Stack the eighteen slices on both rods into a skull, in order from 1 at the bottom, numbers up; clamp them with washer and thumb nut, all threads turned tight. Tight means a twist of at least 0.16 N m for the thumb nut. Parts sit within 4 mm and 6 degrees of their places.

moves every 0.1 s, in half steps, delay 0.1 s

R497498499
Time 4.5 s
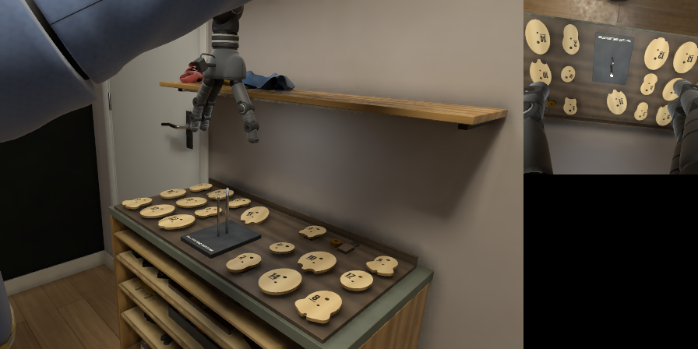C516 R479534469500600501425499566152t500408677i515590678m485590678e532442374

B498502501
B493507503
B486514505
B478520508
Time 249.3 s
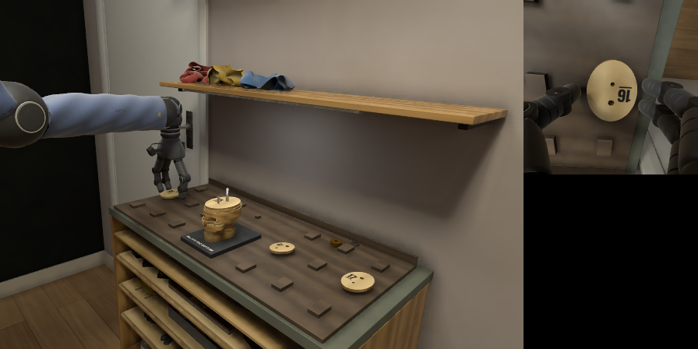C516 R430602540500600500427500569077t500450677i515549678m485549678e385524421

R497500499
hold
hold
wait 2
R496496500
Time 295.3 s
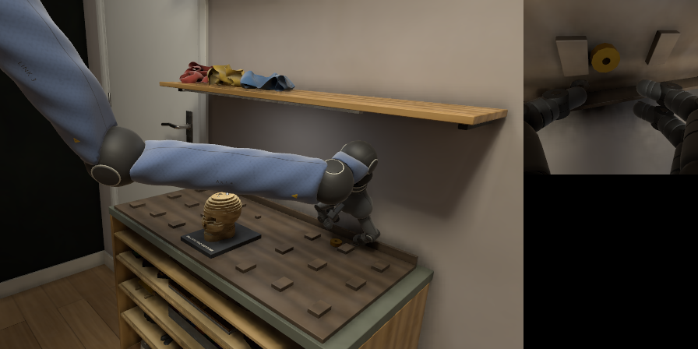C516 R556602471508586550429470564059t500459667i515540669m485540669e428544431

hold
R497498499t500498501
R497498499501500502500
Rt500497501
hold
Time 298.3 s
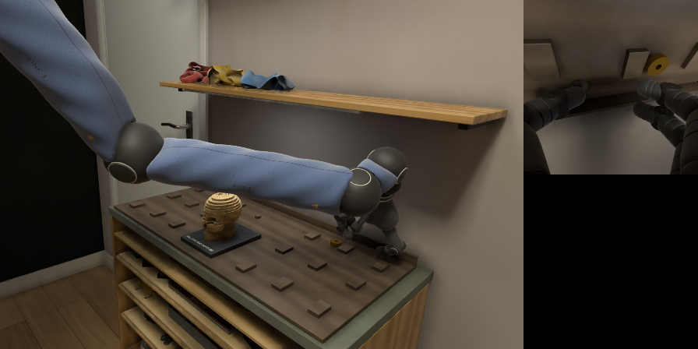C516 R566602456507586550429469563060t500457667i515540669m485540669e438541427

R505500487
R502498490
R501498493
R500498496
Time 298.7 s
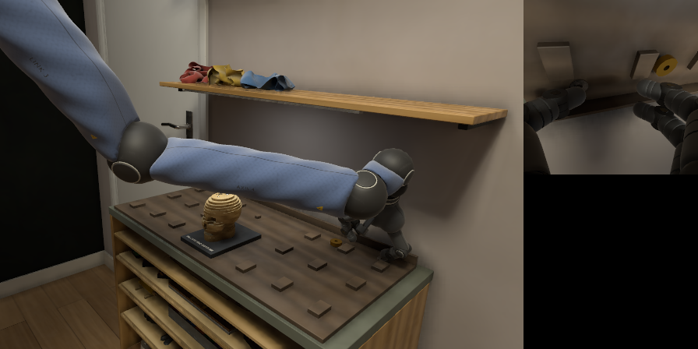C516 R568602453507586550429469563060t500458668i515540669m485540669e440540426

hold
hold
hold
R497492499t500501499i500497495m500497495
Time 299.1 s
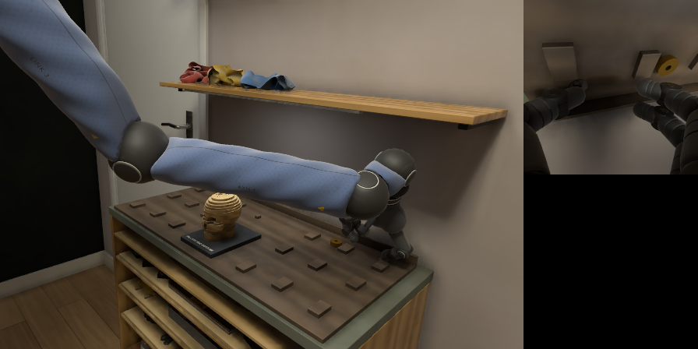C516 R568602452507586550429469564061t500457668i515540669m485540669e441540426

R499488498t500512491i500488491m500489491
R503486496496498500500t500513491m500489492
R507488492489498501500i500490495m500490495
R510490489481496502500t500504497
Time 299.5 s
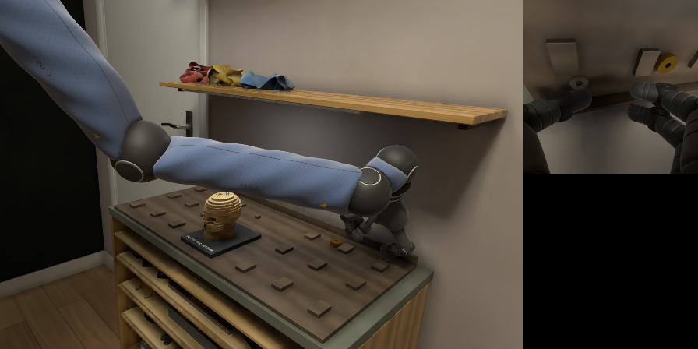C516 R569600452507588548429471564040t500468660i515530661m485530661e441540426

R512490488475494503500t500502499
R513494490468494502500t500502500i500498500
R513496490463492502500t500501501i500499500
R508498489462492505500t500496502i500497499m500497499
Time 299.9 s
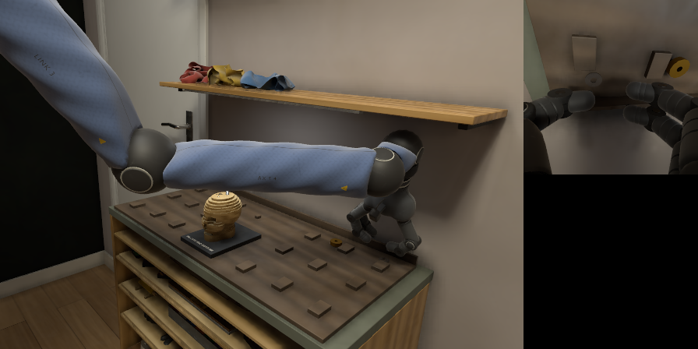C516 R572599449504596529427483566033t500471658i515526660m485526660e446542416

R509496491466494503500t500502500i500499500m500499500
R506496495470494503500
R505496496475494503500i500501501
hold
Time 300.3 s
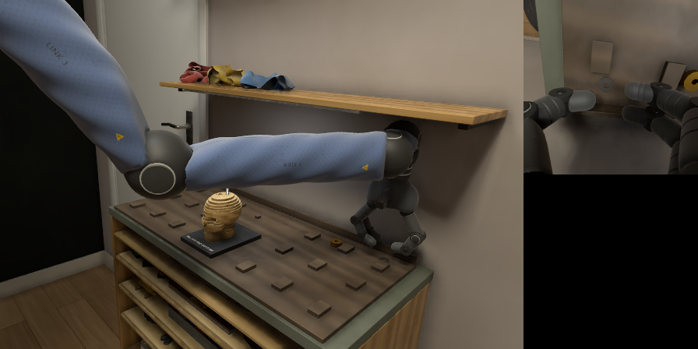C516 R575600447500600504423497564031t500472659i515525660m485525660e455540405

R498494496496500500500
R496494500
hold
R498498501
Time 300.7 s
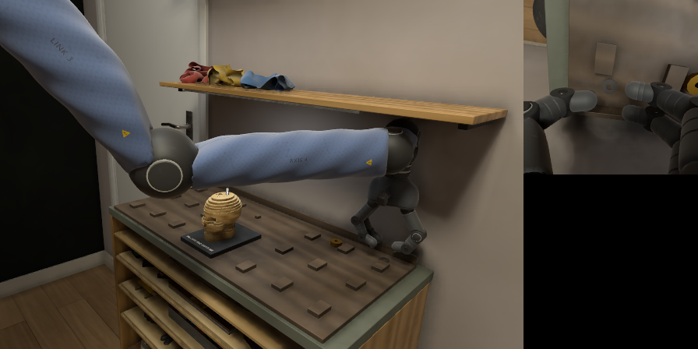C516 R575599446499600500423500564030t500473659i515525660m485525660e458539403

R498510496502510499500
R497522495502520499500
R497526493502516499500
R498522496501510497500
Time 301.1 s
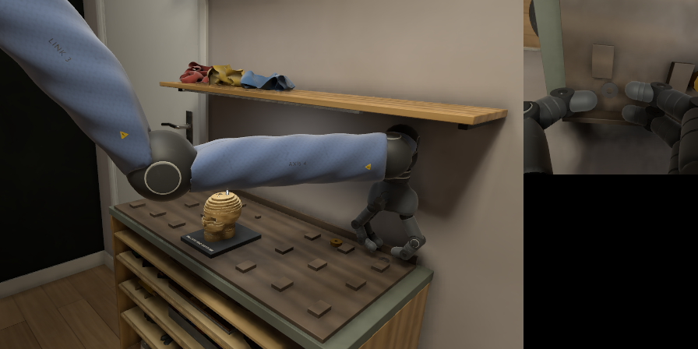C516 R575603446500600500429499571030t500473659i515525660m485525660e458539402

R496516497
R497510499
R497504499500500500500
hold
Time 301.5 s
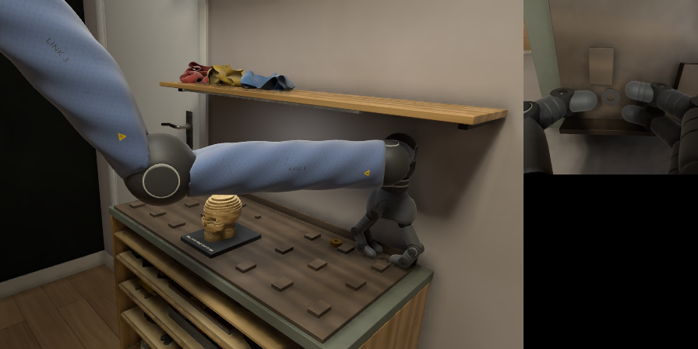C516 R575607445500600501431500573030t500473659i515525660m485525660e457540399

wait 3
R496498500
hold
Ri500501500
hold
hold
Rt500505500i500496500m500495500
R498498501
hold
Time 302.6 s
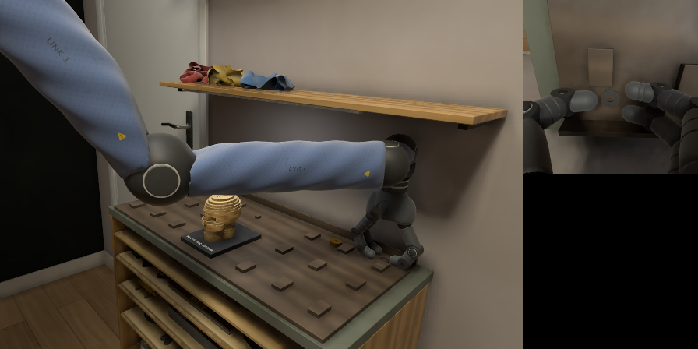C516 R575607445500600500431500573029t500473658i515525660m485524660e458540399

Rt500503500i500496500m500495500
Ri500496500m500495500
Rt500503500
Rt500503500i500496500m500495500
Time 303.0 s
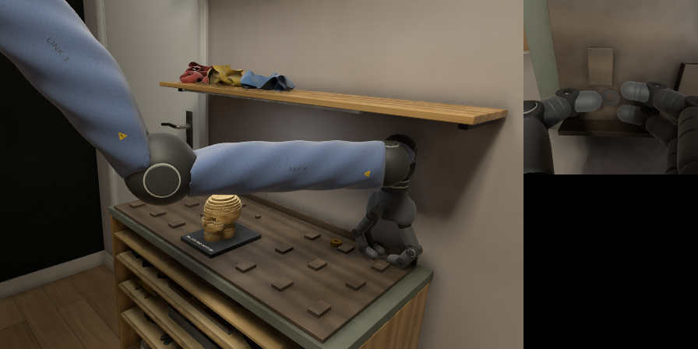C516 R575607446500600500431500573018t500478658i515520659m485518660e458540399

Rt500504500i500496500m500495500
Ri500496501
Rt500504500i500496501m500495500
Rt500500499i500500499m500499499
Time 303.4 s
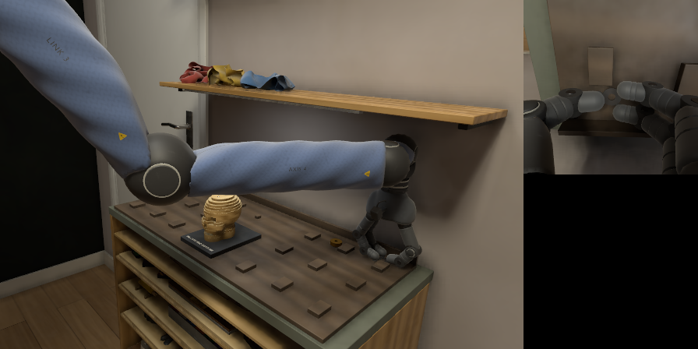C516 R575607446500600500431500573011t500481659i515516660m485514660e458540399

Rt500502498i500499499m500498498
hold
Rt500504499i500497500m500497499
hold
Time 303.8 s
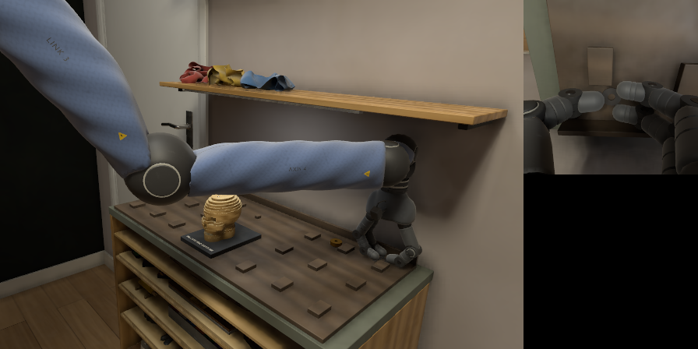C516 R575608446500600500431500573011t500481658i515516659m485513660e458540399

hold
R497492499
R497488499
R497482499
R497478499
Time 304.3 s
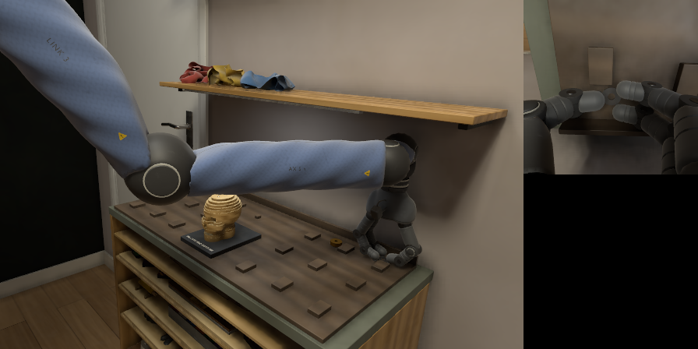C516 R575607445500600500431500573011t500481659i515516661m485513660e458540399

R497476499
R497476499
R497476499
R497478499
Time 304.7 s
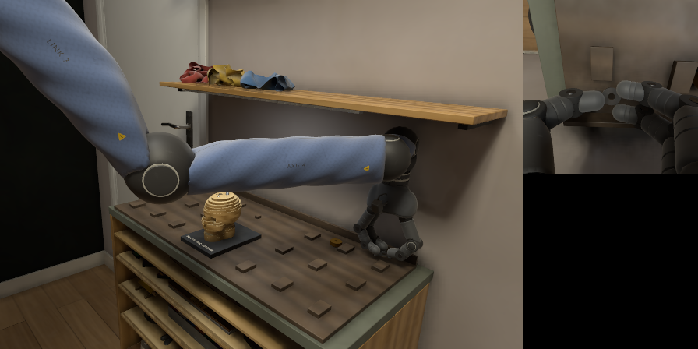C516 R575603445500600501431500573011t500481659i515516661m485513660e457540401

hold
R496492500
R496496500
hold
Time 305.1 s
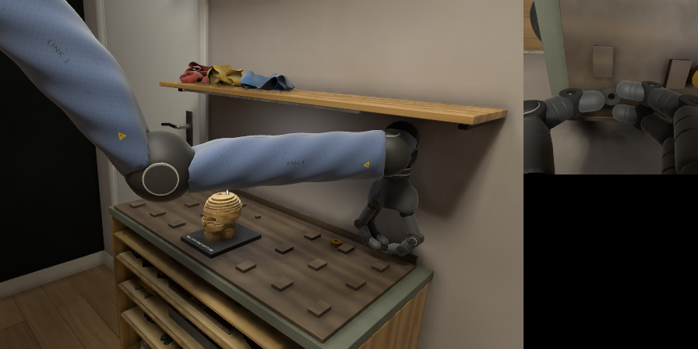C516 R575600445500600501431500573011t500481659i515516661m485513660e457540402

hold
R497496499
R497492499
R497486499
R497484499i500497497
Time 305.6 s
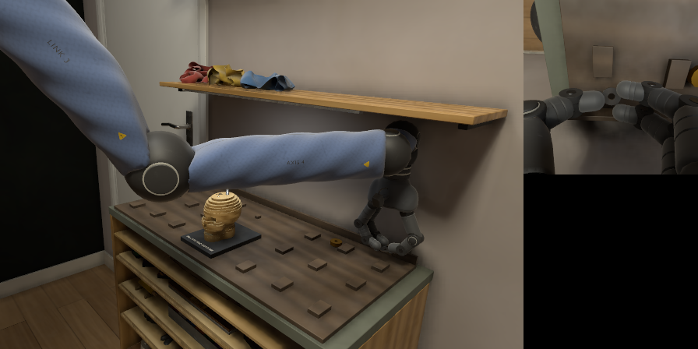C516 R575600445500600500431500573011t500481659i515516661m485513660e457540402

R497486499
R498490501
hold
hold
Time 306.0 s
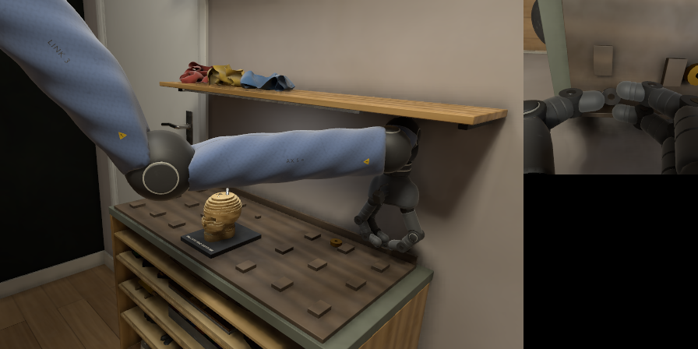C516 R575598445500600500431500573011t500481659i515516659m485513660e457540403

hold
B497501500
B490503500
B479505500
B467508500
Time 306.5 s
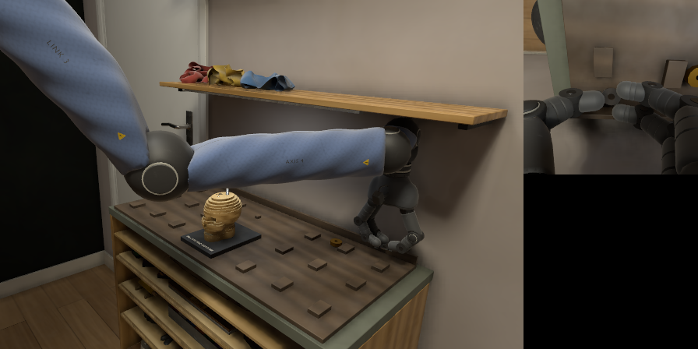C516 R574599444500600500431500573011t500481659i515516659m485513660e455540402

B457510500
B449512500
B442514500
R498498501 B438516500
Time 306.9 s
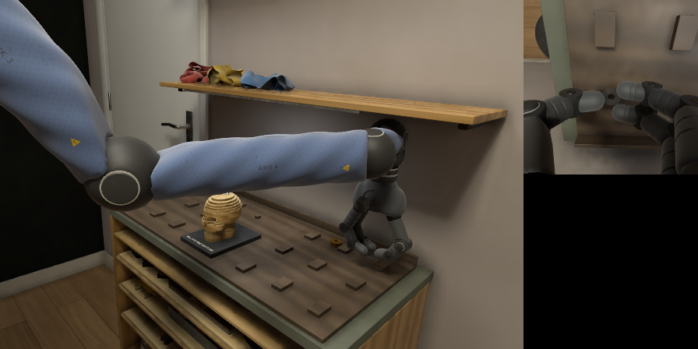C516 R561598431500600500431500573011t500481659i515516659m485513660e442540389

B436516500
B435516500
B437516500
B442515499
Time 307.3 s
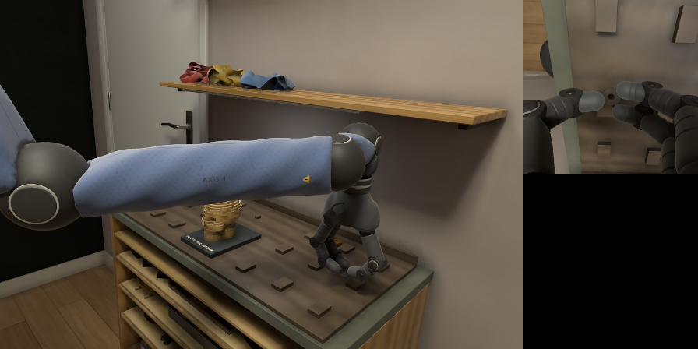C516 R542598411500600500431500573010t500481659i515516659m485513660e424540369

B449513499
B456511500
B466508500
B478505500
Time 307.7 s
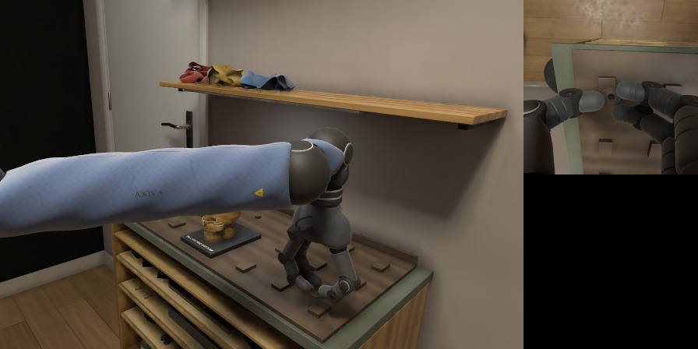C516 R526598394500600501431500573010t500481659i515516659m485512660e408539352

B489503500
Rt500504497i500497499
hold
hold
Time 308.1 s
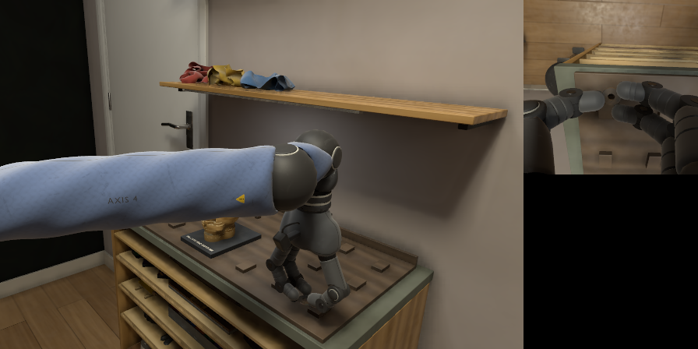C516 R522598390500600501431500573010t500481659i515516659m485512660e404539348

hold
R487482510
R480472527
R470464550
